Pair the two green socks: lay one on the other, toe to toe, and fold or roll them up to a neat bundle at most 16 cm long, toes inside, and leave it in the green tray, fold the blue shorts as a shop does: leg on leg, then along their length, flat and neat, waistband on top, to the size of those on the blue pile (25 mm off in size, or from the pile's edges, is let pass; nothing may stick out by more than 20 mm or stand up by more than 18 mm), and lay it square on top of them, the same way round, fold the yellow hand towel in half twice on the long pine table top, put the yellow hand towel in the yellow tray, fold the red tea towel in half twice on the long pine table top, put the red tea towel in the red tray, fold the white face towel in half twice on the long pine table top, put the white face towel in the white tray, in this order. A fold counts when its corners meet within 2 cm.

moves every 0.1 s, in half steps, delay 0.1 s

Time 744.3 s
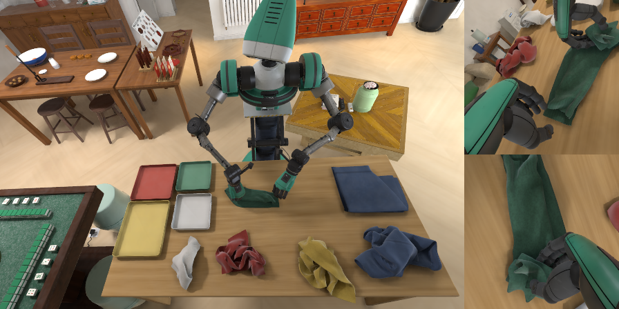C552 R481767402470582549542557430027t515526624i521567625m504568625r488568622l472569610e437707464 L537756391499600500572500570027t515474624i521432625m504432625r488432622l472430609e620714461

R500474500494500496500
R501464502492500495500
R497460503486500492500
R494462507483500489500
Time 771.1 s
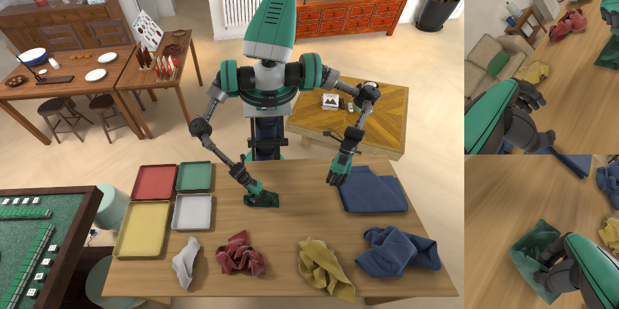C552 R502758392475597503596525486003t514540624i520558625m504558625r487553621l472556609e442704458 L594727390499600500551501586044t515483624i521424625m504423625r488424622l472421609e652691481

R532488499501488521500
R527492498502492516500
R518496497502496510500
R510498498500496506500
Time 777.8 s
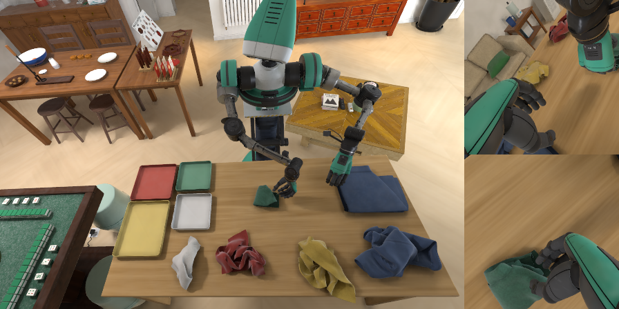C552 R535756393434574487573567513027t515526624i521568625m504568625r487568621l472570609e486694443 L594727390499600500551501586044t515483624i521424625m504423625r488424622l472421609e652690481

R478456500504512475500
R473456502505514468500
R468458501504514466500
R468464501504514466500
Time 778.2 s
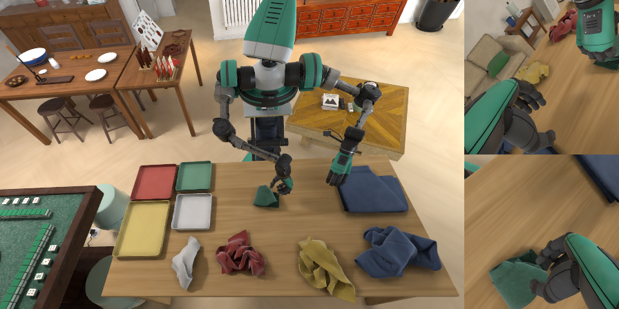C552 R531748393449586494586551509027t515526624i521568625m504568625r487568621l472570609e473694443 L594727390499600500551501586044t515483624i521424625m504423625r488424622l472421609e652690481

R468476501505514468500
R468488501504514471500
R465496503502514471500
R462498501500514472500
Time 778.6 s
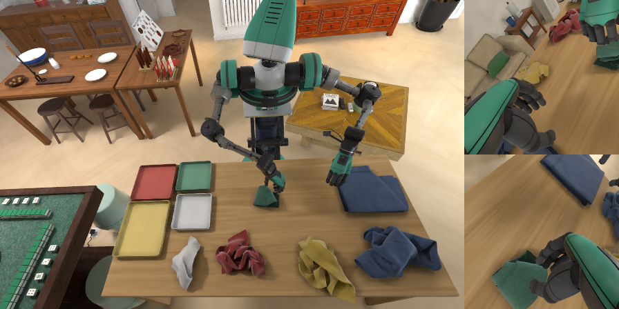C552 R525743393470595500595530500027t515526624i521568625m504568625r487568621l472570609e459697447 L594727390499600500551501586044t515483624i521424625m504423625r488424622l472421609e652690481

R458500503500512472500
R455500504498512473500
R452500503498514473500
R452500503497514474500
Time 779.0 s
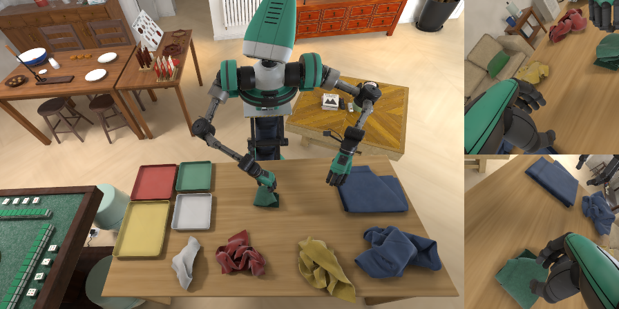C552 R517744394490600501599510491027t515526624i521568625m504568625r487568621l472570609e445702455 L594727390499600500551501586044t515483624i521424625m504423625r488424622l472421609e652690481

R456500503498512477500
R463500503497510482500
R473500502500506487500
R484500502499504492500
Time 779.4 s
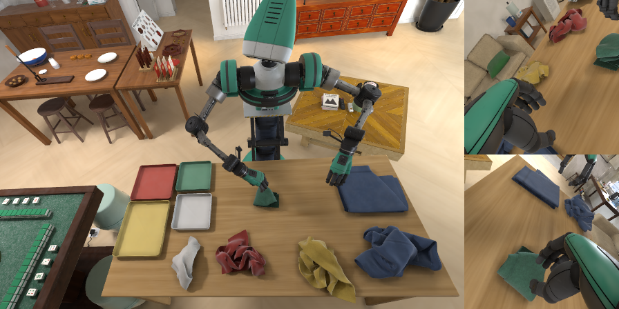C552 R509744395506600498598494482027t515526624i521568625m504568625r487568621l472570609e435705464 L594727390499600500551501586044t515483624i521424625m504423625r488424622l472421609e652690481

R492500501
hold
hold
hold
R503504501t500494500i500506500m500506500r500506500l500506500
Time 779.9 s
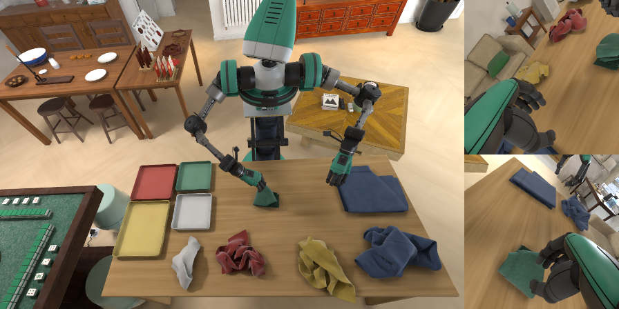C552 R507744395509600498598491481027t515526624i521568625m504568625r487568621l472570609e433706466 L594727390499600500551501586044t515483624i521424625m504423625r488424622l472421609e652690481

R505510502499502498500t500488500i500511500m500511500r500512500l501510500
R510520503500504494500t500485500i500515500m500515500r500513500l501512500
R511528502499504492500r500511500
R514538503497504491500
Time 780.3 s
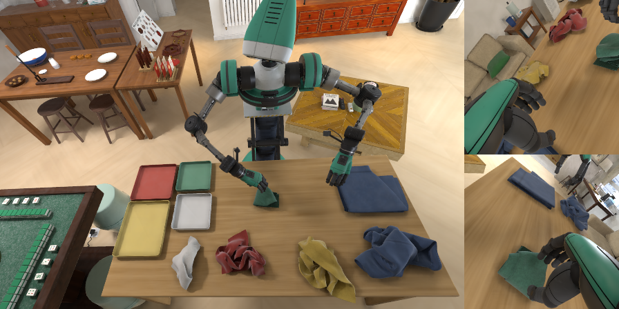C552 R509747395511599498597488479051t515514624i521580625m504580626r487580622l473581609e433707467 L594727390499600500551501586044t515483624i521424625m504423625r488424622l472421609e652690481

R515542505496506489500l499503500
R512542504498506490500l499503500
R511540502499506492500
R507538502498504494500
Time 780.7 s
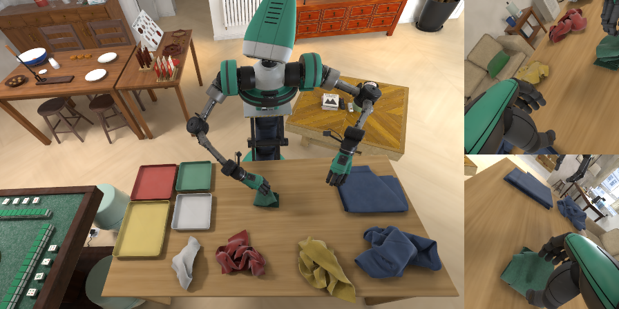C552 R512755396518598496595481476058t515510624i521583625m504584625r487584622l472585609e434712470 L594727390499600500551501586044t515483624i521424625m504423625r488424622l472421609e652690481

R503534503
R503530501
R503530501
R500526500
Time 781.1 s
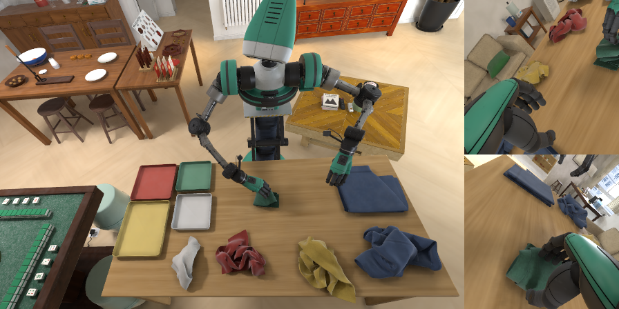C552 R513763396520598495595479475058t515510624i521583625m504584625r487584622l472585609e436715472 L594727390499600500551501586044t515483624i521424625m504423625r488424622l472421609e652690481

R500524500
R500524500
R501522502
R498518501
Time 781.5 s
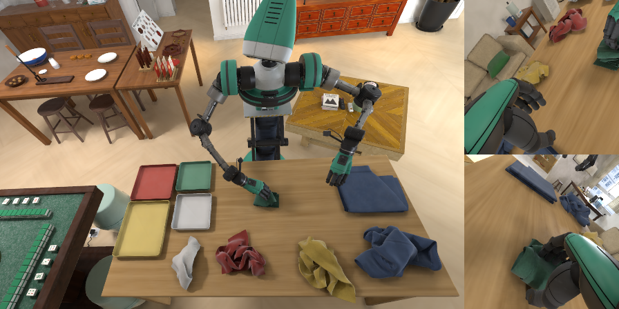C552 R513768396520598495595479475059t515510624i521584625m504584625r487584622l472585609e437717472 L594727390499600500551501586044t515483624i521424625m504423625r488424622l472421609e652690481

R498514501
R498510501m500499500
Ri500499500
hold
R500508500
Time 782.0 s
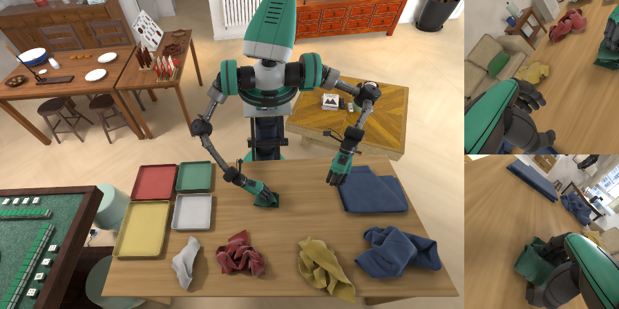C552 R513770396520598494594479475059t515510624i521584625m504584625r487584622l472585609e438717473 L594727390499600500551501586044t515483624i521424625m504423625r488424622l472421609e652690481

hold
hold
Ri500499500
hold
Rm501498500
hold
Ri500498500
Rt499501501i500498501
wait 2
R498508501t499501500i500499500m500499501
Rt500503499i500496499m499495500r500495500l500494500
R500508500
R502508499501500502500t500504500i500496500m500495500r500495500l500494500
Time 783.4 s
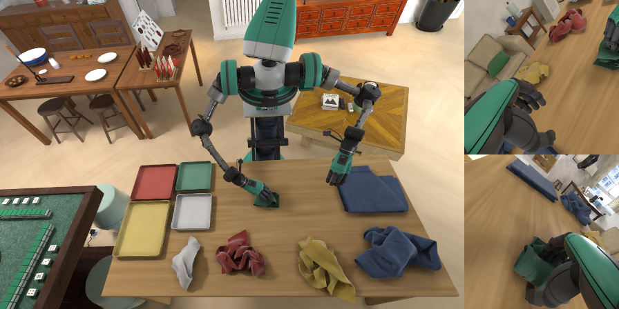C552 R513770396520598494594479475057t515510625i521582626m504583625r487583622l472584609e438717473 L594727390499600500551501586044t515483624i521424625m504423625r488424622l472421609e652690481

R504508499501500504500t500505500i500495500m500495500r500495500l500494500
R504508499502500506500i500495500m500495500r500495500l500494500
R504510499502500506500t500504500i500495500m500495500r500495500l500494500
R502510499502500506500t500504500i500495500m500495500r500495500l500494500
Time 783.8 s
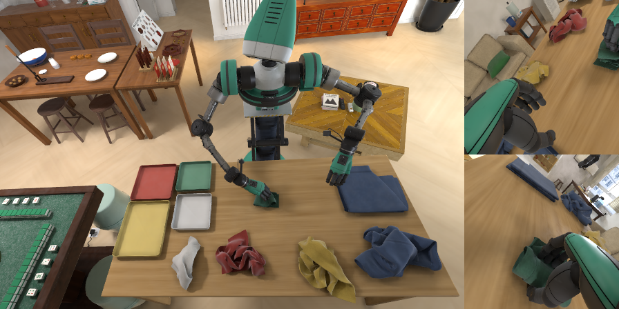C552 R514770395519598494595480475048t515516624i521578625m504578625r487577622l472576609e439717472 L594727391499600500551501586044t515483624i521424625m504423625r488424622l472421609e652690481

R502510499502500506500t500504500i500495500r500495500l500495500
R503512501503500507500t500504500i500495500m500496501r500495500l500495500
R502512499t500505500i500495500m500496501r500495500l500495500
R502514499504500505500i500495500m500496501r500495500l500495500
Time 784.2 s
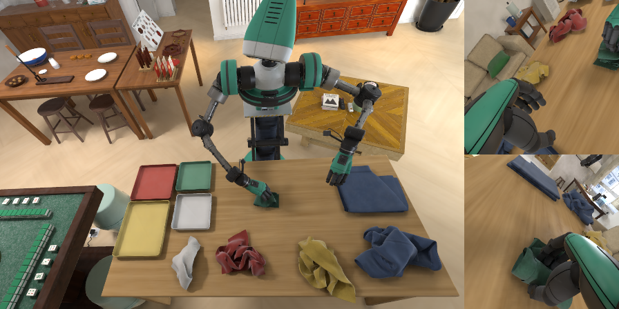C552 R515770395517598495595482475040t515519625i521574625m504574625r487571622l472569609e440717471 L594727391499600500551501586044t515483624i521424625m504423625r488424622l472421609e652690481

R502514499504500505500t500505500i500495500m500496500r500495500l501495500
Rt500506500i500495500m500496501r500494500l501495500
R498516501502500506500i500494500m500496501r500494500l500495500
Rt499507500i500494500m500496501r500494500l500495500
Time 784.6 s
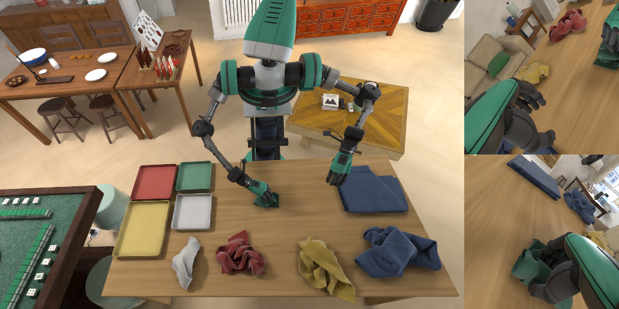C552 R516770395516599495595484475033t516522625i521570626m504571625r487566622l473563609e441717470 L594727391499600500551501586044t515483624i521424625m504423625r488424622l472421609e652690481

Rt499507499i500493499m500495500r500494499l500495500
Rt499508499i500498499m500501500r500493499l500495500
Rt500508499m500501500r500493499l500495500
Rl500495500
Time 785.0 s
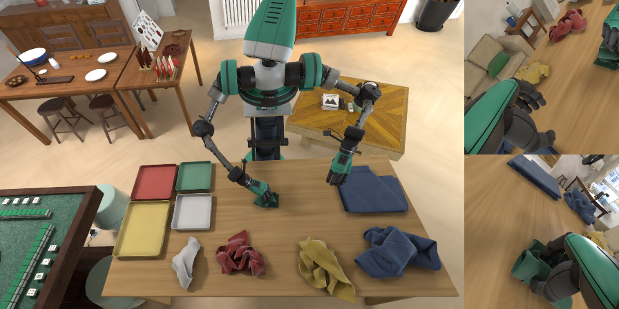C552 R517769395515599495596484475026t515527625i521568626m504568625r487561622l472557609e441717469 L594727391499600500551501586044t515483624i521424625m504423625r488424622l472421609e652690481

Rt500506500i500499500r501498499l500495500
Rt501505499i499498500r501504499l499503501
Rt501513497i499493499m500497500l500513500
Rt502521493i499488497m500494499l501513500
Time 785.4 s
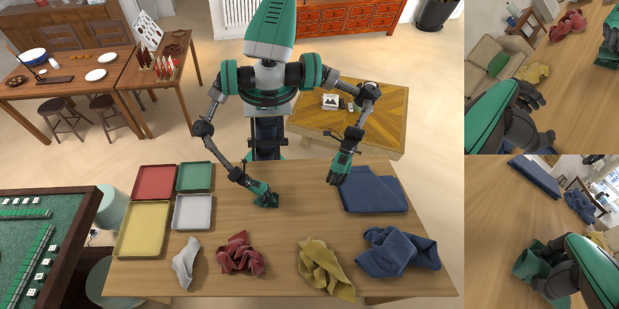C552 R516770395515599495596484475025t515530625i521570626m504570625r487561622l472552609e441717469 L594727391499600500551501586044t515483624i521424625m504423625r488424622l472421609e652690481

R497516503t502522492i500487497m500493499r500498499
R497512503503502501500i500488497
R497506503502502499500r500498499
R500496504500500496500
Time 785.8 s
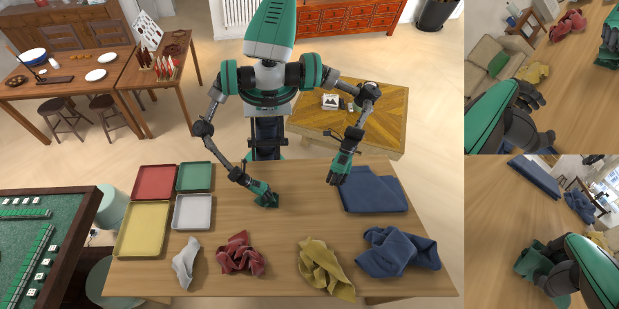C552 R517769395515599495595484475014t516539622i521567625m504568625r488563621l473565609e441717470 L594727391499600500551501586044t515483624i521424625m504423625r488424622l472421609e652690481

R500484506499500492500i499489497m500494498l500499500
R502470506500502489500r500499500e484494508
R502460506499504485500
R500456504497504486500
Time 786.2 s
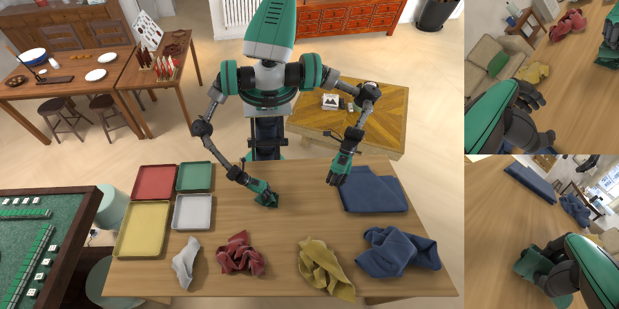C552 R517766396521598494594478474011t515540622i521565625m504566624r488563621l473564609e438717471 L594727390499600500551501586044t515483624i521424625m504423625r488424622l472421609e652690481

R498456505495504487500
R496456508495506487500
R492458507496506489500
R486458509498508490500
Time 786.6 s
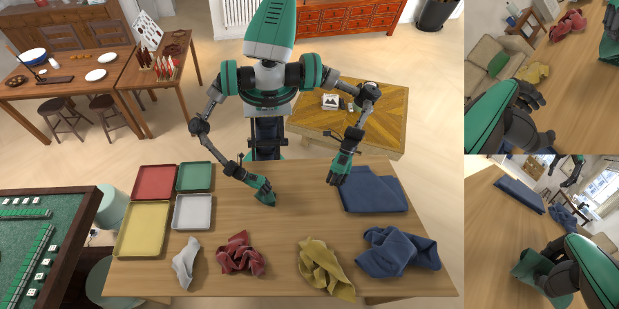C552 R517756397530595490590468472011t515540622i521565625m504566624r487564621l473564609e434716475 L594727390499600500551501586044t515483624i521424625m504423625r488424622l472421609e652690481

R482458509498510490500
R478462508497510493500
R476464509497512493500
R476468509498512494500
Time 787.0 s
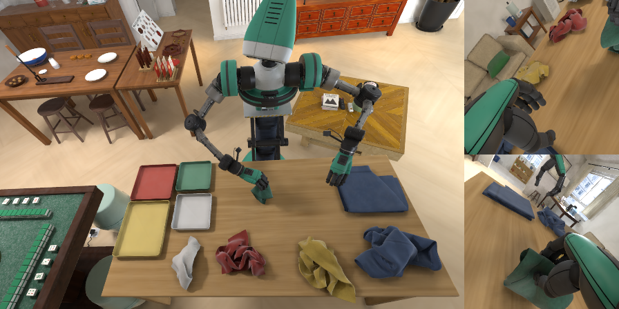C552 R514748398536592486586462467011t515540622i521565625m504566624r487564621l473564609e429714480 L594727390499600500551501586044t515483624i521424625m504423625r488424622l472421609e652690481

R478472508498510494500
R483482506499506496500
R491488503499504498500
R496496501
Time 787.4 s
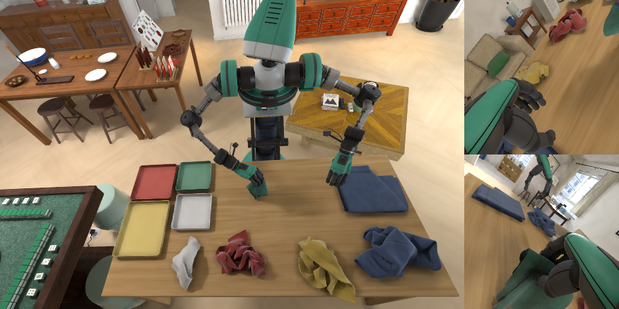C552 R509742400538591481582458461011t515540622i521565625m504566624r487564621l473564609e424711485 L594727390499600500551501586044t515483624i521424625m504423625r488424622l472421609e652690481

hold
hold
R500498500
hold
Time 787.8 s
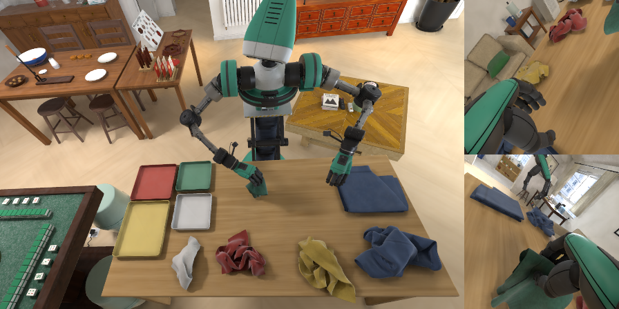C552 R509741400538591481582458461011t515540622i521565625m504566624r487564621l473564609e423711485 L594727390499600500551501586044t515483624i521424625m504423625r488424622l472421609e652690481

hold
hold
hold
hold
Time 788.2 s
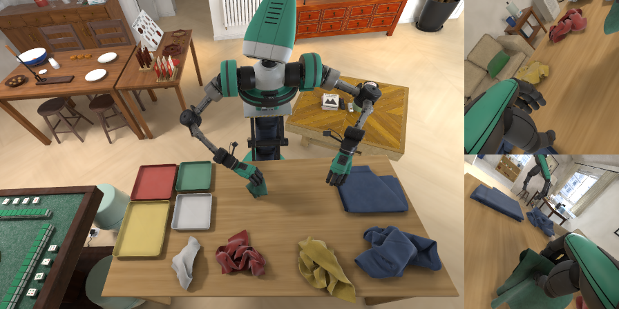C552 R509741400538591481582458461011t515540622i521565625m504566624r487564621l473564609e423711485 L594727390499600500551501586044t515483624i521424625m504423625r488424622l472421609e652690481

hold
hold
hold
hold
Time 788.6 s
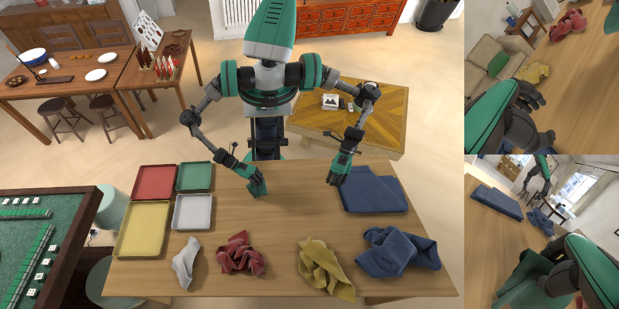C552 R509741400538591481582458461011t515540622i521565625m504566624r487564621l473564609e423711485 L594727390499600500551501586044t515483624i521424625m504423625r488424622l472421609e652690481

hold
hold
hold
hold
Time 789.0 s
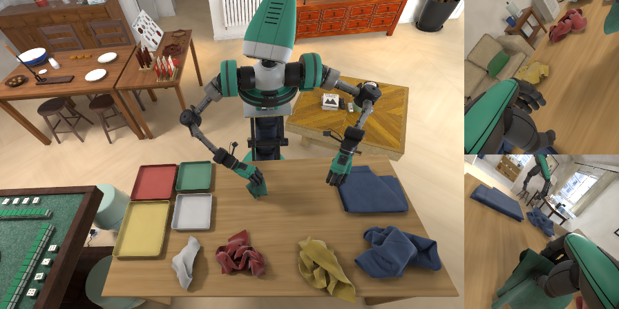C552 R509741400538591481582458461011t515540622i521565625m504566624r487564621l473564609e423711485 L594727390499600500551501586044t515483624i521424625m504423625r488424622l472421609e652690481

hold
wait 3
R493496503500502500500
R484490504500506500500
R468478506501510502500
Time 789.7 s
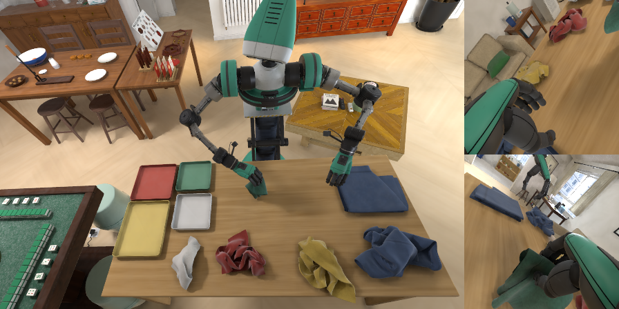C552 R508741400538591481581458460011t515540622i521565625m504566624r487564621l473564609e423710486 L594727390499600500551501586044t515483624i521424625m504423625r488424622l472421609e652690481

R454468509503514503500e464458524
R438462512503518503500e455444534
R426460513501522504500
R420468515503524503500
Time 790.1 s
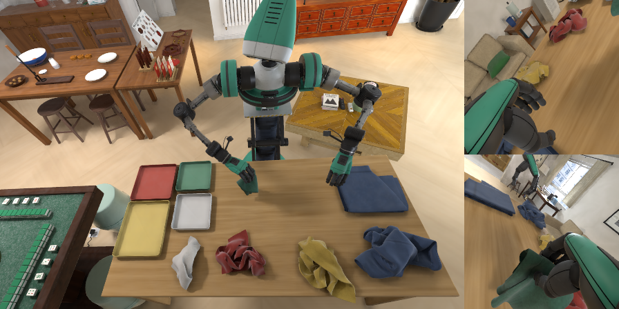C552 R497734402533592478577460450011t515540622i521565625m504566624r487564621l473564609e416702491 L594727390499600500551501586044t515483624i521424625m504423625r488424622l472421609e652690481

R419476513503526503500
R417488512503526503500
R412496511504526505500
R411500512506528504500
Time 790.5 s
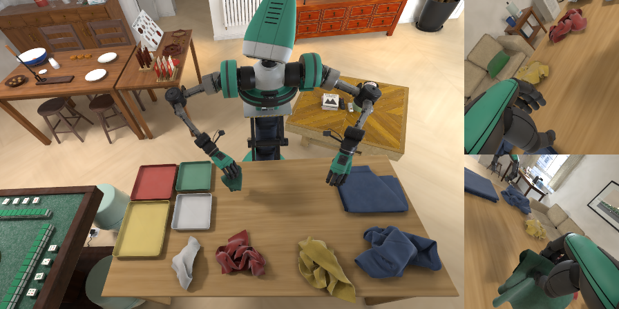C552 R479730405527593474567463435011t514540622i521565625m504566624r487564621l473564609e407686502 L594727390499600500551501586044t515483624i521424625m504423625r488424622l472421609e652690481

R408502511506530504500
R408502511506530504500
R405500510506530504500
R405498510506530504500
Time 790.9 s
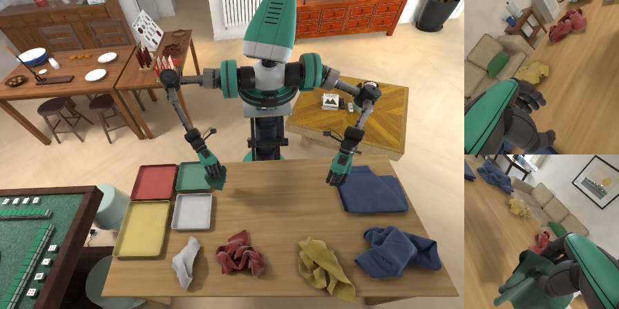C552 R459730407518595473552468421011t514540622i521565625m504566624r487564621l473564609e405662508 L594727390499600500551501586044t515483624i521424625m504423625r488424622l472421609e652690481

R408498511506532504500
R412498511506532504500
R417500512506530504500
R423500510505530502500
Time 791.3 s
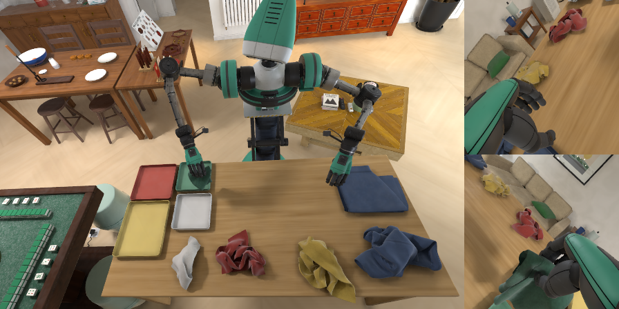C552 R440730409510596474533472410011t514540622i521565625m504566624r487564621l473564609e408649513 L594727390499600500551501586044t515483624i521424625m504423625r488424622l472421609e652690481

R428504508507530502500
R430514507507532502500
R434522506507534502500
R446530505505530502500
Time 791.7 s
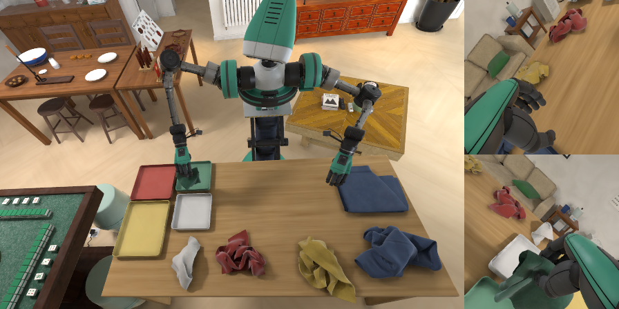C552 R424732411503597477511476403011t514540622i521565625m504566624r487564621l473564609e412638510 L594727390499600500551501586044t515483624i521424625m504423625r488424622l472421609e652690481

R460534506505522502500
R477536513503512501500
R489536517e491518493
R497540520
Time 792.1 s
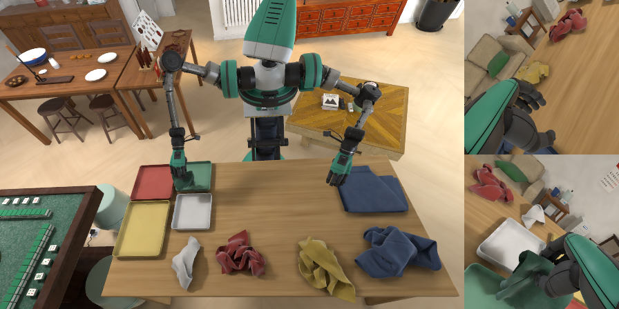C552 R417740413500598479498479402011t514540622i521565625m504566624r487564621l473564609e416632500 L594727390499600500551501586044t515483624i521424625m504423625r488424622l472421609e652690481

R499542520
R500540522
R500536522
R500534528
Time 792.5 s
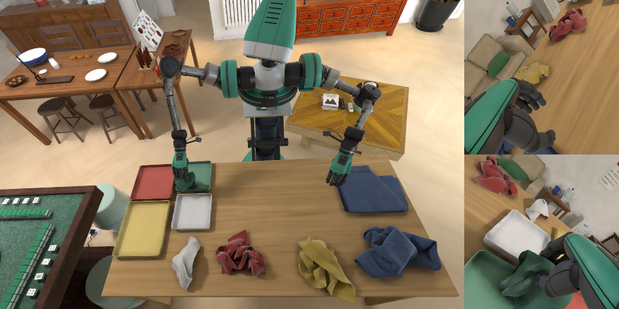C552 R416748417500598479498479402011t514540622i521565625m504566624r487564621l473564609e414638499 L594727390499600500551501586044t515483624i521424625m504423625r488424622l472421609e652690481

R499532532
R501530536
R501528536
R503528535
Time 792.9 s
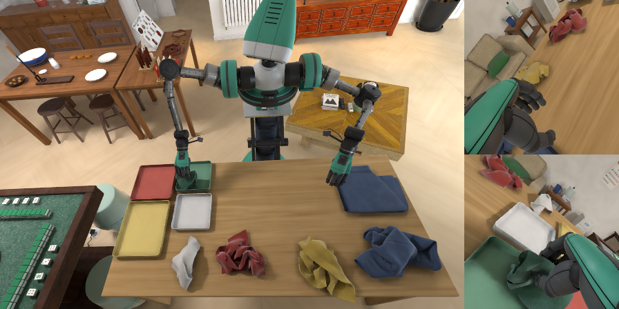C552 R416755424500598479498479402011t514540622i521565625m504566624r487564621l473564609e412641501 L594727390499600500551501586044t515483624i521424625m504423625r488424622l472421609e652690481

R502528533
R501528532
R500526530502500499500
R500526528504500500500
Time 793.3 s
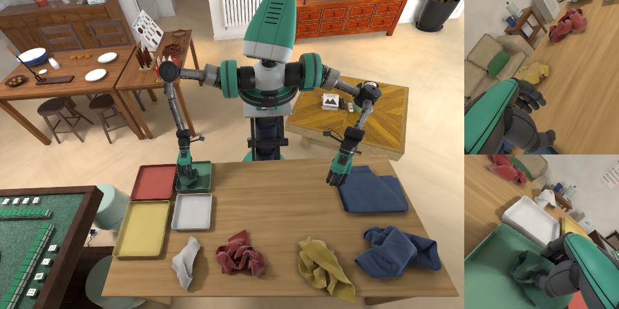C552 R417761431500598479499479402011t514540622i521565625m504566624r487564621l473564609e410644502 L594727390499600500551501586044t515483624i521424625m504423625r488424622l472421609e652690481

R498524524
R500520522504500500500
R500516517
R500512511
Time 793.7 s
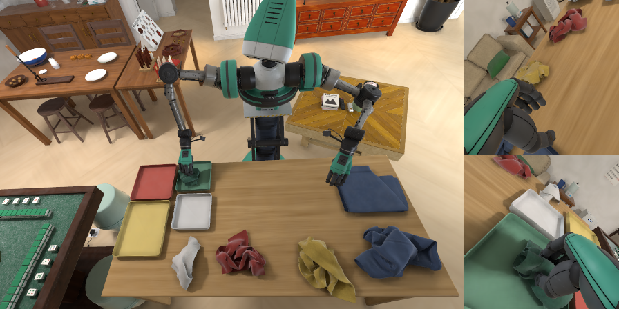C552 R416766436500598482499482402011t514540622i521565625m504566624r487564621l473564609e409647502 L594727390499600500551501586044t515483624i521424625m504423625r488424622l472421609e652690481

R500508506502500499500
hold
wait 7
R503502501
R507502502
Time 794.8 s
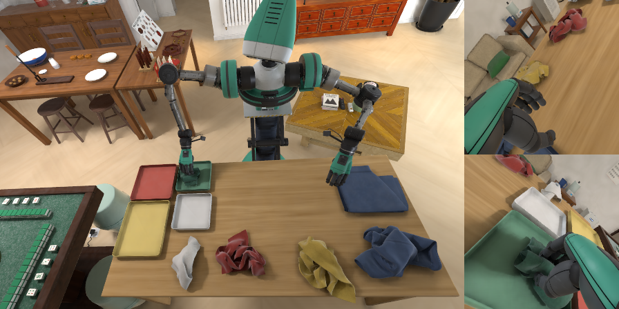C552 R417767437500598482499482402011t514540622i521565625m504566624r487564621l473564609e409648502 L594727390499600500551501586044t515483624i521424625m504423625r488424622l472421609e652690481

R511502500
R515502499
R516504498
R515504499
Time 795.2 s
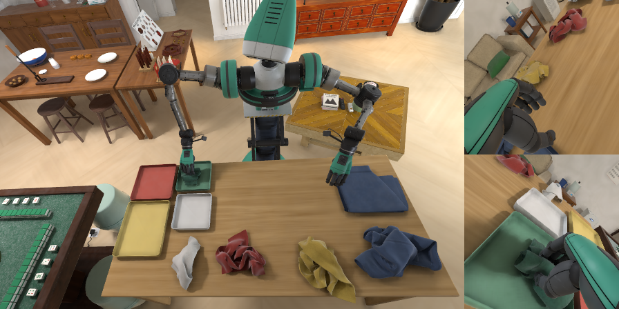C552 R418767437500598482499482402011t514540622i521565625m504566624r487563621l473564609e409648502 L594727390499600500551501586044t515483624i521424625m504423625r488424622l472421609e652690481

R513502500
R510502498
hold
R504502499
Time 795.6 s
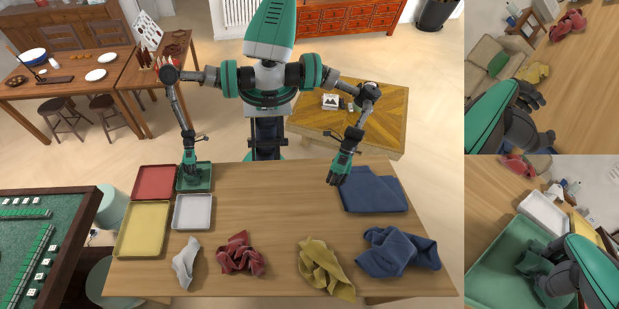C552 R421768437500598482499482402011t514540622i521565625m504566624r487563621l473564609e409648501 L594727390499600500551501586044t515483624i521424625m504423625r488424622l472421609e652690481

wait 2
Rr500498500
hold
R501502502t503511496i500492498m500498500r501500500l500501500
Rt502497500i500501500m500504501r500507500l499507500
R501502502502500499500t501482502i500510501m500510501r500511500l500514500
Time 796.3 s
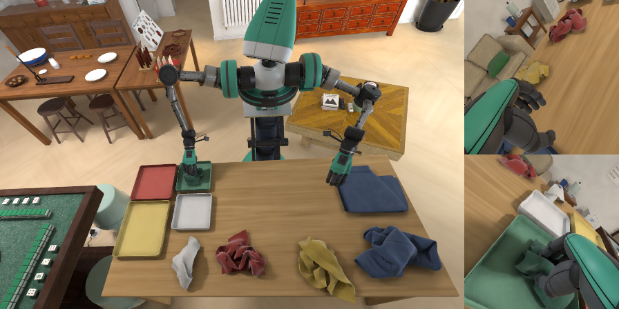C552 R421768437500598482499482402011t514539622i521565625m504566624r488563621l473564609e409648501 L594727390499600500551501586044t515483624i521424625m504423625r488424622l472421609e652690481

R501502504t501477502i500513501m500512501r500512500l500515500
R500500504504500499500t500477501i501513500m500511500r500512500
Rt500487500i501509499m500508500r500507500
R498498501503500501500t500496500i501506499r500503500
